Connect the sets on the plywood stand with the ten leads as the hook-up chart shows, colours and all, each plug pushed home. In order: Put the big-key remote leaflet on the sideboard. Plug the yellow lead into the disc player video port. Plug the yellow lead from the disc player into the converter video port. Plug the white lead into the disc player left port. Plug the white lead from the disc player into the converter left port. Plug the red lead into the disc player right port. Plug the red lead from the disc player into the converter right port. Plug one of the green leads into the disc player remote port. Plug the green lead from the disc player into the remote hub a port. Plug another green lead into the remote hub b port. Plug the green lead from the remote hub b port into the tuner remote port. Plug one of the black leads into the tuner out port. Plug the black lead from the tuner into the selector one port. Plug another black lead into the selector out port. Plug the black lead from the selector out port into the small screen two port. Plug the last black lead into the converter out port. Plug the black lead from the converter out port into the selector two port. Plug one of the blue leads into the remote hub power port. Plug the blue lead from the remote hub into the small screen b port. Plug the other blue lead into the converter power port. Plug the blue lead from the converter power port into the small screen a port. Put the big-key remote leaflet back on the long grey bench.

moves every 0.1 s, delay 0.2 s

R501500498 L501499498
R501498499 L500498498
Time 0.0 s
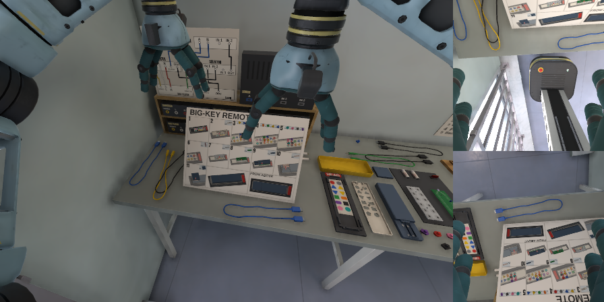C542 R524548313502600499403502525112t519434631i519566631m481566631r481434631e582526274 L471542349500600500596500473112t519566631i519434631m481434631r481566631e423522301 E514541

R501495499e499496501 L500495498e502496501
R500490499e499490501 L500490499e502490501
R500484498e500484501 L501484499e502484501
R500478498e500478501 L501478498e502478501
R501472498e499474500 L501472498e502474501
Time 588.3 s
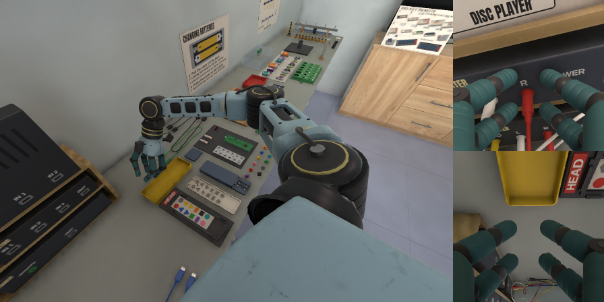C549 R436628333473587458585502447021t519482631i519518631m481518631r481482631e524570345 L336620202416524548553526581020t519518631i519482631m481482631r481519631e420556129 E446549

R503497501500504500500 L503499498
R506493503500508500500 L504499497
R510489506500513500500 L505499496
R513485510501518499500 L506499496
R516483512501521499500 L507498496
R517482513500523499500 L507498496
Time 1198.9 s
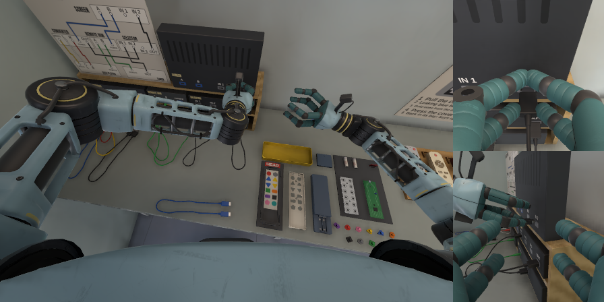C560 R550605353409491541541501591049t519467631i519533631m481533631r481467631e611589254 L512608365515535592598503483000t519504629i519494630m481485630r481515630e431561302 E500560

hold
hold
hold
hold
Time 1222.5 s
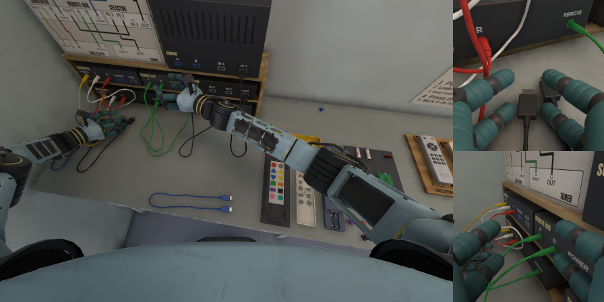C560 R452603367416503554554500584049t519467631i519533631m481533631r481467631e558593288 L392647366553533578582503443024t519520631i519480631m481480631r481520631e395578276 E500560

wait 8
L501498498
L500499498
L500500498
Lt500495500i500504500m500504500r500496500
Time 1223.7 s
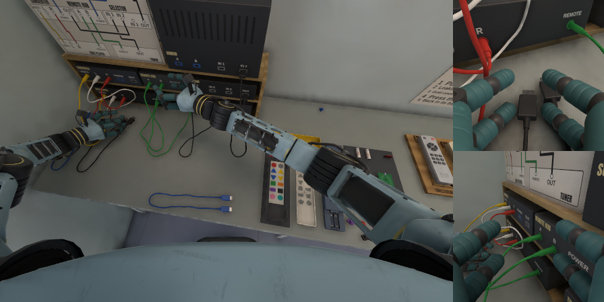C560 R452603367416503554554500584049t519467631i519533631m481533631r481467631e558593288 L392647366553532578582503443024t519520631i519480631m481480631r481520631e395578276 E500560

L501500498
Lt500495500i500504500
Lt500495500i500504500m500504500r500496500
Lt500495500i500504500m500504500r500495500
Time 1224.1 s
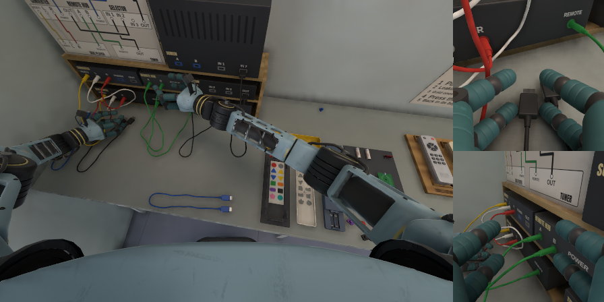C560 R452603367416503554554500584049t519467631i519533631m481533631r481467631e558593288 L392648366553532578582503443017t519516631i519483631m481483631r481518631e396579277 E500560

Lt500495500i500504500m500499500
Lt500495500i500504500r500500499
Lt500495500i500504500m500499500r500500499
Lt500495500i500504500
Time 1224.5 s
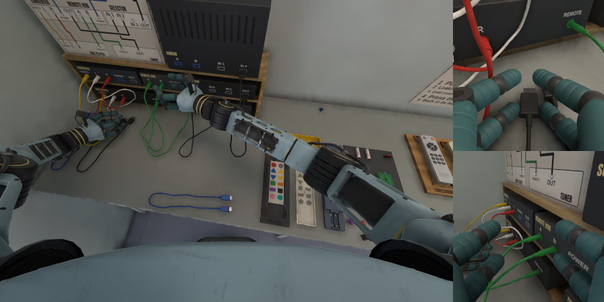C560 R451603368416503554554500584049t519467631i519533631m481533631r481467631e558593288 L392647366554532578582503443008t519511631i519486631m481484631r481518632e396579277 E500560

Lt500495500i500504500
Lt500495500i500504500
Lt500495500i500505500
hold
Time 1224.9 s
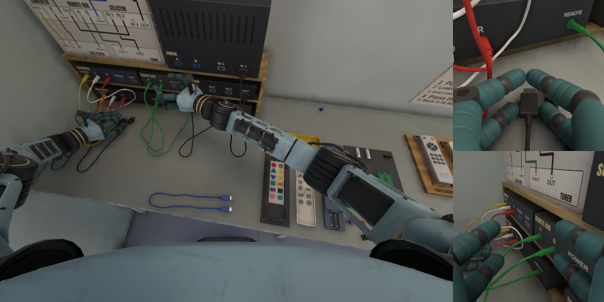C560 R451603367416503554554500584049t519467631i519533631m481533631r481467631e558593288 L392647366553532578582503443000t519504631i519490631m481483631r481518631e396579277 E500560

Li500507499
L501500498i500508499
hold
Lt500496498i500505498m500501500r500499500
Lt500492496i500511495m500507498r500493498
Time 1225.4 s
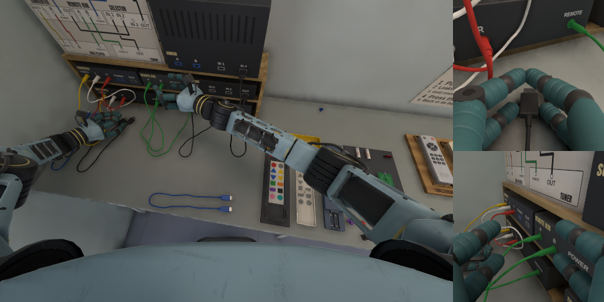C560 R451603367416503554554500584049t519467631i519533631m481533631r481467631e558593288 L392648366553532578582503443000t519504633i519491633m481483631r481518631e396579277 E500560

Lt500487493i500518491m500514495r500486495
Lt500484491i500524487m500520492r500480492
hold
hold
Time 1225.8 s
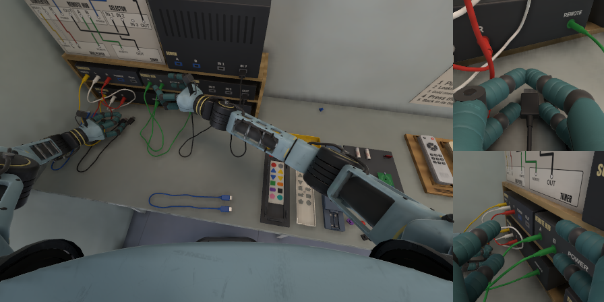C560 R451603368416503554554500584049t519467631i519533631m481533631r481467631e558593288 L392648366553532578582503443000t519503632i519492633m481486630r481517631e396580277 E500560

L501498499t500483490i500527484m500520490r500477490
L500496499t500476484i500536474m500530482r500467481
L500492498501501500500t500475483i500537473m500531481r500466480
L500487497502501499500
L501482496502500498500
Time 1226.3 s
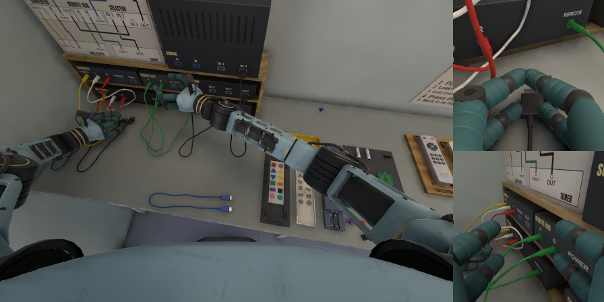C560 R451603367416503554554500584049t519467631i519533631m481533631r481467631e558593288 L392647366553532578582503443000t519502631i519492633m481487630r481516630e396579276 E500560

L501477495503499498500t500476484
L502471494505497497500
L504465493506495496500
L509461492507493496500
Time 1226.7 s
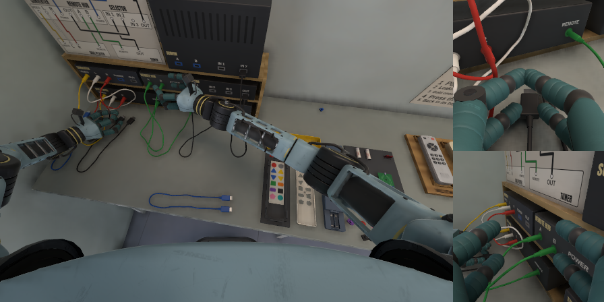C560 R452603367416503554554500584049t519467631i519533631m481533631r481467631e558593287 L391643365554530579582503443000t519501631i519492633m481487630r481516630e392574275 E500560

L513460493507492496500
L517460495505490497500
L521461497503489498500
L524462502500488500500
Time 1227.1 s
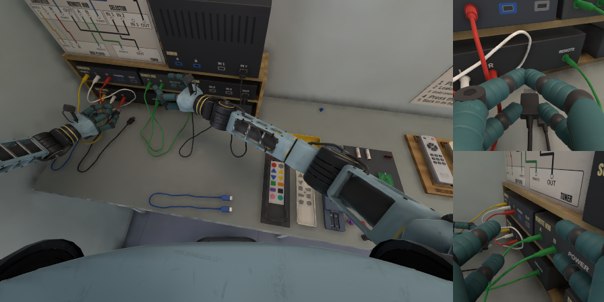C560 R452603367416503554554500584049t519467631i519533631m481533631r481467631e558593288 L394631364548521585587503451000t519501631i519492633m481487630r481516630e381563264 E500560

L527464506498487501500
L528468512496487501500
L529474515495488502500
L527481520494489502500
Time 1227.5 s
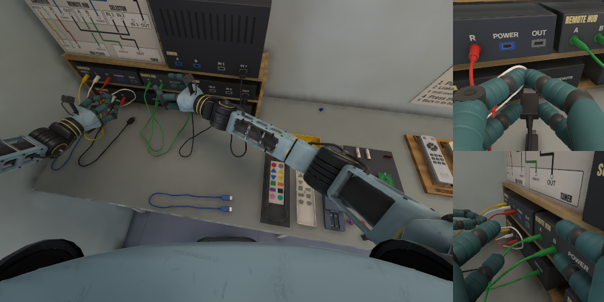C560 R452603367416503554554500584049t519467631i519533631m481533631r481467631e558593288 L399620365536520591593503462000t519501631i519492633m481487630r481516630e377558257 E500560

L524487523493491502500
L520493524492493501500
L516496525493494501500r500467481
L512497522494495501500
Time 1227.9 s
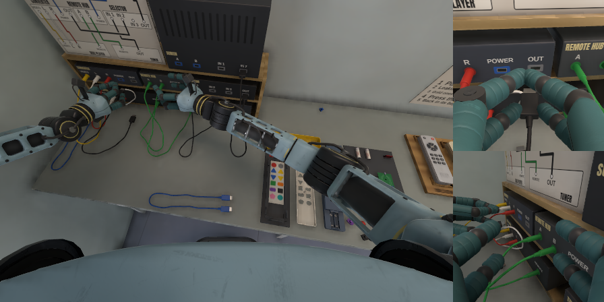C560 R452603368416503554554500584049t519467631i519533631m481533631r481467631e558593288 L407613372523526594597503475000t519501631i519492633m481487630r481516630e377558257 E500560

L509497519495496501500
L506498514496497501500
L504498510
L503498505499498501500
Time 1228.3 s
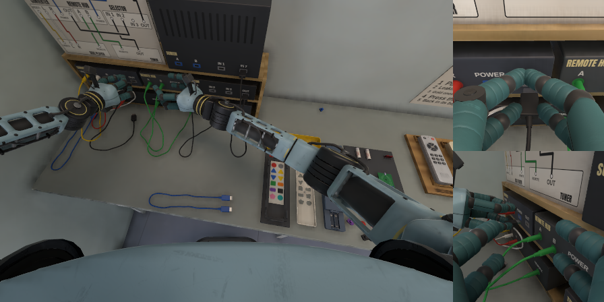C560 R452603367416503554554500584049t519467631i519533631m481533631r481467631e558593287 L411613379518533593598502480000t519501631i519492633m481487630r481516630e380556265 E500560

hold
L501499500
hold
hold
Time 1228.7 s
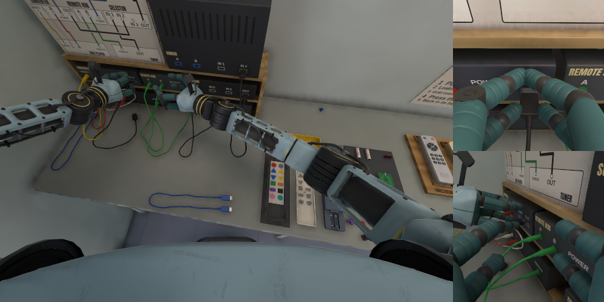C560 R452603367416503554554500584049t519467631i519533631m481533631r481467631e558593287 L412613382516535592598503482000t519501631i519492633m481487630r481516630e382554268 E500560

hold
hold
hold
L501499499
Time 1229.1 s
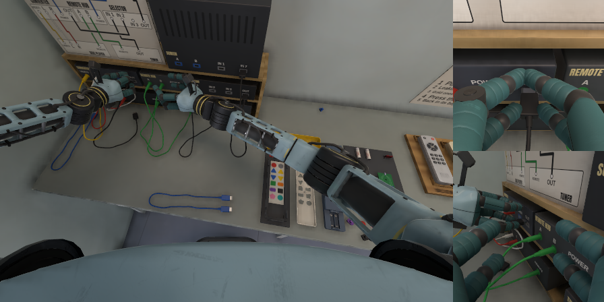C560 R452603367416503554554500584049t519467631i519533631m481533631r481467631e558593287 L412613382515535592598503483000t519501631i519492633m481487630r481516630e382554268 E500560

hold
hold
hold
hold
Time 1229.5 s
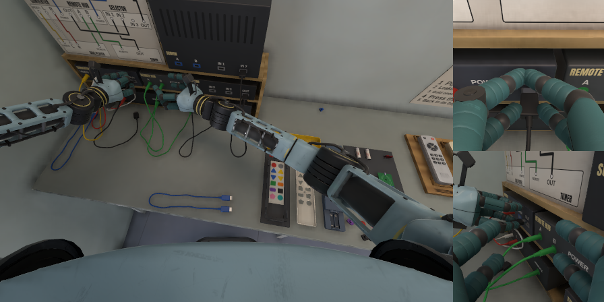C560 R452603367416503554554500584049t519467631i519533631m481533631r481467631e558593288 L412613382515535592598503483000t519501631i519492633m481487630r481516630e382554268 E500560

hold
hold
hold
hold
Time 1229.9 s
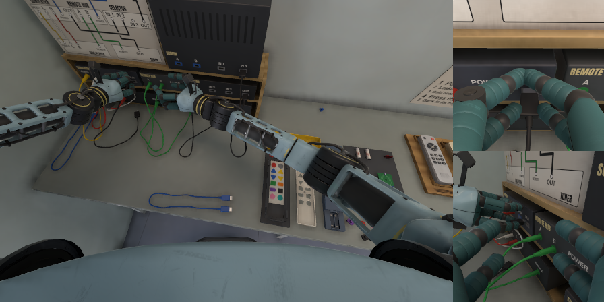C560 R452603367416503554554500584049t519467631i519533631m481533631r481467631e558593287 L412613382515535592598503483000t519501631i519492633m481487630r481516630e382554268 E500560

hold
hold
hold
hold
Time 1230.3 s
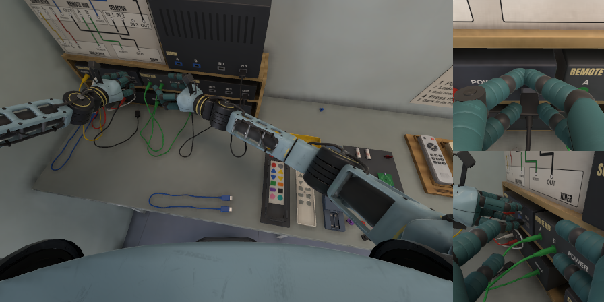C560 R452603367416503554554500584049t519467631i519533631m481533631r481467631e558593287 L412613382515535592598503483000t519501631i519492633m481487630r481516630e382554268 E500560

hold
hold
hold
hold
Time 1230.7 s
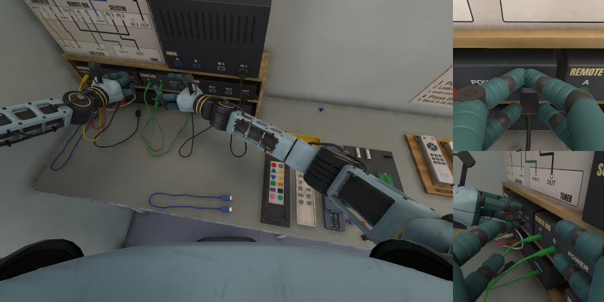C560 R452603367416503554554500584049t519467631i519533631m481533631r481467631e558593287 L412613382515535592598503483000t519501631i519492633m481487630r481516630e382554268 E500560

hold
hold
hold
hold
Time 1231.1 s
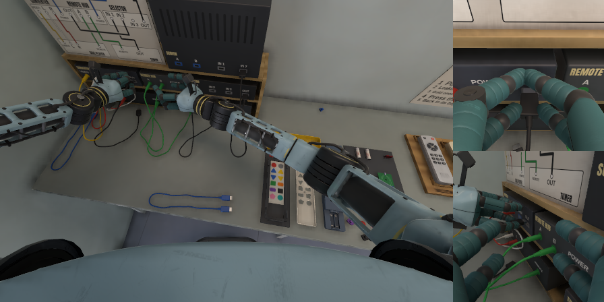C560 R452603367416503554554500584049t519467631i519533631m481533631r481467631e558593287 L412613382515535592598503483000t519501631i519492633m481487630r481516630e382554268 E500560

hold
hold
L501499499
L501500499
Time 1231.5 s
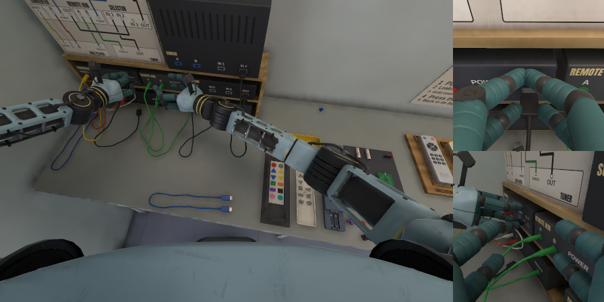C560 R452603367416503554554500584049t519467631i519533631m481533631r481467631e558593287 L412613382515535592598503483000t519501631i519492633m481487630r481516630e382554268 E500560

L502501499
hold
L503502499500499500500
L503502499
L503503499
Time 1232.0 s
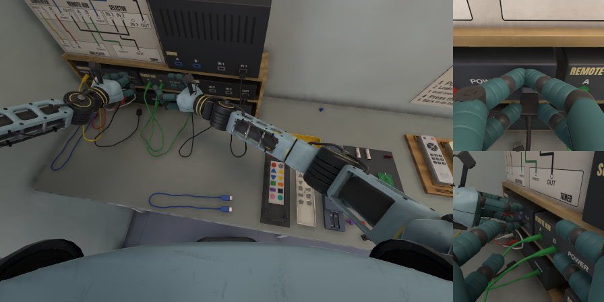C560 R452603367416503554554500584049t519467631i519533631m481533631r481467631e558593287 L412613382515535592598503483000t519501631i519492633m481487630r481516630e382555269 E500560

L503502499
hold
hold
hold
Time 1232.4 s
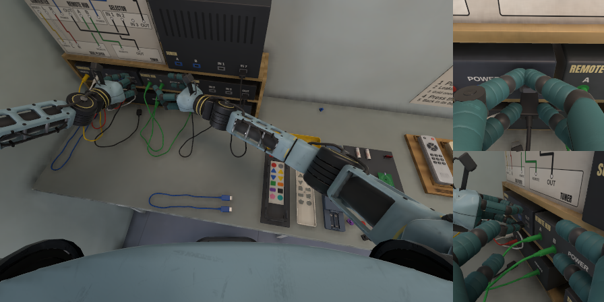C560 R452603367416503554554500584049t519467631i519533631m481533631r481467631e558593287 L412615382514535592599503484000t519501631i519492633m481487630r481516630e382555269 E500560

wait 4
L501499499
L500499500
hold
hold
hold
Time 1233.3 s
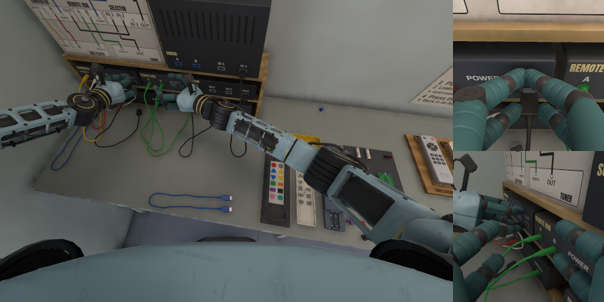C560 R452603367416503554554500584049t519467631i519533631m481533631r481467631e558593288 L412615383514535592599503484000t519501631i519492633m481487630r481516630e382555269 E500560

hold
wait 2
L501498500
hold
L501499501
